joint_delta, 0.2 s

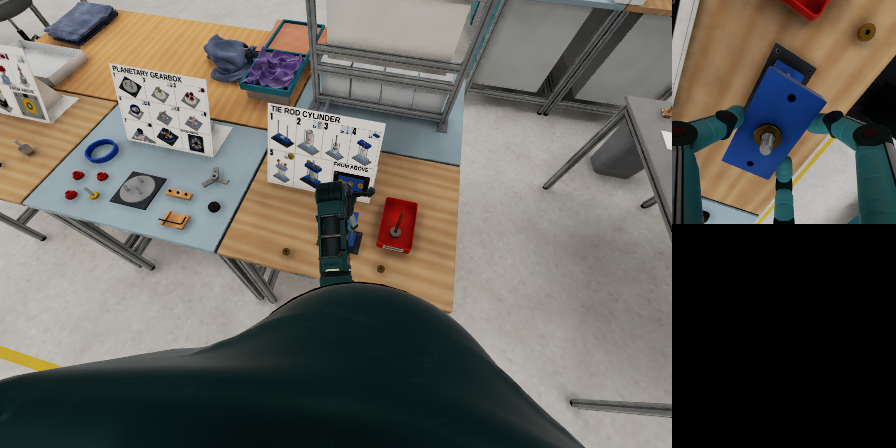R joints -15 17 88 -12 -66 -161, 531 100 960, 1 0 -100, -100 4 -1, 60, tips 0 -50 152, 29 16 151, -28 16 150. Torso joints 842. Base. Camera 95 14 1720, 48 11 -87, 21 -98 0

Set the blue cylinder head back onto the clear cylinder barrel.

R500499491498511503485t500536489i492479495m509478494 B500500500
